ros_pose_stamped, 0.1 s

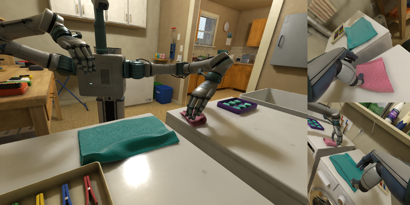R 389 41 203, 7 28 -96, 61 75 27, 36, tips 15 22 122, 21 73 123, 4 73 123, -13 74 120, -28 75 108. L 409 478 50, -3 3 -100, -59 81 4, 58, tips 12 -32 120, 21 -104 119, 4 -105 123, -12 -106 119, -28 -102 98. Camera 936 249 284, -93 8 -35, 6 100 5
right_pose: {position: {x: 0.3890, y: 0.0412, z: 0.2027}, orientation: {x: -0.324, y: -0.935, z: -0.146, w: 0.011}}
right_gripper: {position: 0.0363}
right_thumb: {thumb_x: 0.0153, thumb_y: 0.0218, thumb_z: 0.1222}
right_index: {index_x: 0.0212, index_y: 0.0733, index_z: 0.1229}
right_middle: {middle_x: 0.0043, middle_y: 0.0731, middle_z: 0.1228}
right_ring: {ring_x: -0.0126, ring_y: 0.0738, ring_z: 0.1199}
right_little: {little_x: -0.0275, little_y: 0.0754, little_z: 0.1075}
left_pose: {position: {x: 0.4087, y: 0.4780, z: 0.0498}, orientation: {x: 0.309, y: -0.951, z: -0.019, w: 0.007}}
left_gripper: {position: 0.0576}
left_thumb: {thumb_x: 0.0118, thumb_y: -0.0317, thumb_z: 0.1196}
left_index: {index_x: 0.0210, index_y: -0.1039, index_z: 0.1189}
left_middle: {middle_x: 0.0040, middle_y: -0.1048, middle_z: 0.1230}
left_ring: {ring_x: -0.0121, ring_y: -0.1056, ring_z: 0.1194}
left_little: {little_x: -0.0282, little_y: -0.1016, little_z: 0.0984}

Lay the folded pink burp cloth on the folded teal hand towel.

right_pose: {position: {x: 0.3889, y: 0.0409, z: 0.2028}, orientation: {x: -0.324, y: -0.935, z: -0.146, w: 0.010}}
right_gripper: {position: 0.0364}
right_thumb: {thumb_x: 0.0154, thumb_y: 0.0213, thumb_z: 0.1217}
right_index: {index_x: 0.0214, index_y: 0.0737, index_z: 0.1227}
right_middle: {middle_x: 0.0040, middle_y: 0.0732, middle_z: 0.1225}
right_little: {little_x: -0.0280, little_y: 0.0749, little_z: 0.1076}
left_pose: {position: {x: 0.3911, y: 0.4689, z: 0.0639}, orientation: {x: 0.262, y: -0.964, z: -0.028, w: 0.011}}
left_gripper: {position: 0.0583}
left_thumb: {thumb_x: 0.0124, thumb_y: -0.0304, thumb_z: 0.1198}
left_index: {index_x: 0.0210, index_y: -0.1042, index_z: 0.1192}
left_middle: {middle_x: 0.0035, middle_y: -0.1045, middle_z: 0.1233}
left_ring: {ring_x: -0.0121, ring_y: -0.1057, ring_z: 0.1194}
left_little: {little_x: -0.0281, little_y: -0.1014, little_z: 0.0980}
